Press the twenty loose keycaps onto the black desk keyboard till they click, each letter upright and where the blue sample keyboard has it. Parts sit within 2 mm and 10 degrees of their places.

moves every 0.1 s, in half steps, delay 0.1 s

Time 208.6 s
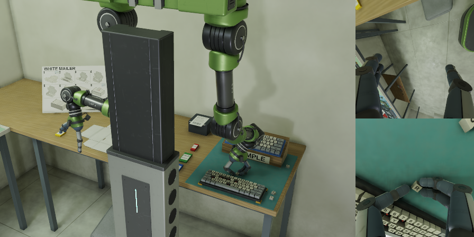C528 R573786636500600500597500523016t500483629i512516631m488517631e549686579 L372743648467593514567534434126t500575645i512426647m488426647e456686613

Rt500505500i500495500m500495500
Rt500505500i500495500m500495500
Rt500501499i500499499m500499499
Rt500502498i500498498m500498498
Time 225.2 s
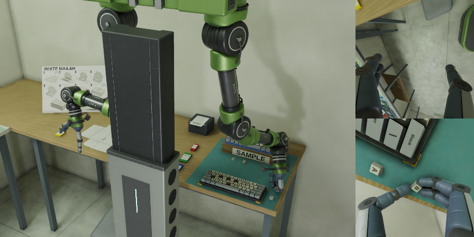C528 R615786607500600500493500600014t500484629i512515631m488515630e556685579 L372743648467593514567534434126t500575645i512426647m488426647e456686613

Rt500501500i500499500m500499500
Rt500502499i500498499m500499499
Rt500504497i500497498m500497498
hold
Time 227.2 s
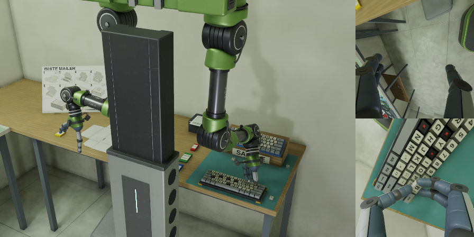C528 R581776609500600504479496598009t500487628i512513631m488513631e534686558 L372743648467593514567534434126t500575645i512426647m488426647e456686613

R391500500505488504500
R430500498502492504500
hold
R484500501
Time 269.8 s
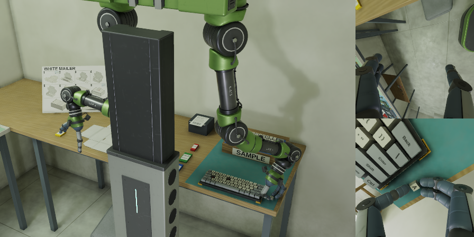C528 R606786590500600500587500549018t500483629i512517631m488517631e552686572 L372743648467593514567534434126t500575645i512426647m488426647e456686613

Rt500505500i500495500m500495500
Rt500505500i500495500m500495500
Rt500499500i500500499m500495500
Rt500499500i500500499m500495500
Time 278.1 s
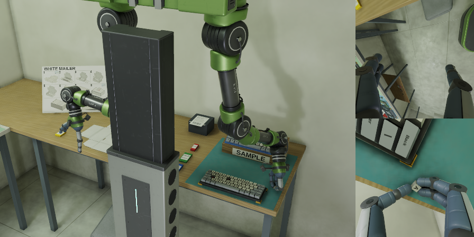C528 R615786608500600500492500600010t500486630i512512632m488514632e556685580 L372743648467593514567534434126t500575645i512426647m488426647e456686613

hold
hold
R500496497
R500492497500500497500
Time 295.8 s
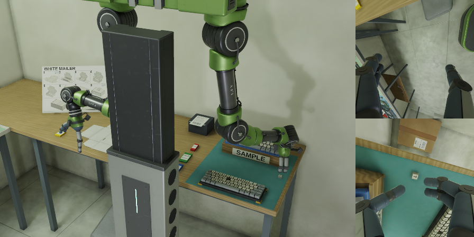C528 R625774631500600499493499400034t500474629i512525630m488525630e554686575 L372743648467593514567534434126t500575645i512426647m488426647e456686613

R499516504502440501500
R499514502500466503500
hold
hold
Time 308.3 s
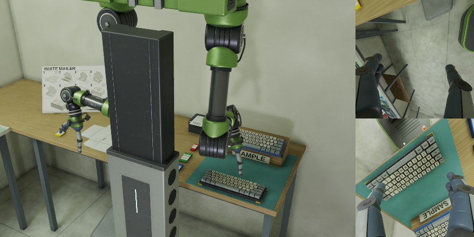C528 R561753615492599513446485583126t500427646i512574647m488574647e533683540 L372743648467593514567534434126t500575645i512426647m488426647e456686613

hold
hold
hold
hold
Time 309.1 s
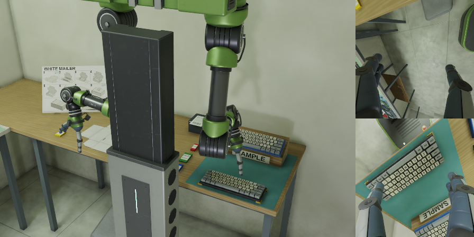C528 R561753615492599513446485583126t500425646i512575647m488574647e533683540 L372743648467593514567534434126t500575645i512426647m488426647e456686613

done
